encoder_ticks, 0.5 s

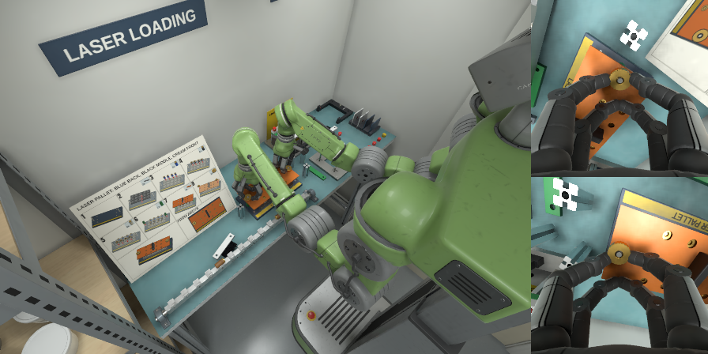R joints -22 13 55 47 118 151 29, 550 -6 52, 1 0 -100, -36 93 0, 16, tips 17 -16 146, 18 16 145, -18 3 145, -18 -6 145. L joints -3 -7 80 40 120 148 -23, 530 175 52, -1 0 -100, 83 55 0, 19, tips 21 17 145, 18 -17 146, -18 -4 145, -18 5 145. Torso joints 684. Base. Camera 46 508 874, 48 -40 -78, -64 -77 0
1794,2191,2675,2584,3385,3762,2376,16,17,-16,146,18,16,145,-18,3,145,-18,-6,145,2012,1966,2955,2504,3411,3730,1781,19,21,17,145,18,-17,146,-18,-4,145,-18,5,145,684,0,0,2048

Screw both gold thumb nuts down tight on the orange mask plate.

1797,2179,2687,2582,3379,3772,2367,1,19,15,128,14,-25,117,-18,-38,111,-18,35,113,2007,1938,2997,2483,3427,3708,1634,1,18,-14,128,18,27,116,-18,36,111,-18,-35,113,684,0,0,2049
